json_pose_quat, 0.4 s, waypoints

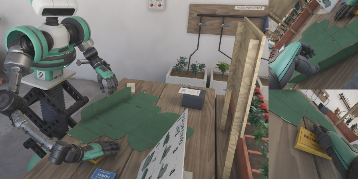R 505 -388 742, 13 28 -95, 41 86 31, 30, tips 56 104 74, 27 143 97, 4 154 102, -17 145 98, -40 123 85. L 375 -36 894, 9 -2 -100, -95 30 -9, 36, tips 15 -22 124, 21 -73 125, 4 -73 125, -13 -73 122, -27 -75 109. Base. Camera 906 -1038 1406, -32 86 -41, 94 35 0
{"right": {"position": [0.505, -0.388, 0.742], "rotation": [0.033, 0.220, 0.963, 0.153], "gripper": 0.030, "thumb": [0.056, 0.104, 0.074], "index": [0.027, 0.143, 0.097], "middle": [0.004, 0.154, 0.102], "ring": [-0.017, 0.145, 0.098], "little": [-0.040, 0.123, 0.085]}, "left": {"position": [0.375, -0.036, 0.894], "rotation": [0.028, -0.588, 0.807, -0.036], "gripper": 0.036, "thumb": [0.015, -0.022, 0.124], "index": [0.021, -0.073, 0.125], "middle": [0.004, -0.073, 0.125], "ring": [-0.013, -0.073, 0.122], "little": [-0.027, -0.075, 0.109]}, "base": [0.000, 0.000, 0.000]}

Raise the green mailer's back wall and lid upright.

{"right": {"thumb": [0.055, 0.104, 0.074], "ring": [-0.017, 0.144, 0.098]}, "left": {"position": [0.372, -0.035, 0.832], "gripper": 0.037, "thumb": [0.015, -0.021, 0.124], "index": [0.022, -0.072, 0.125], "ring": [-0.012, -0.073, 0.122]}}
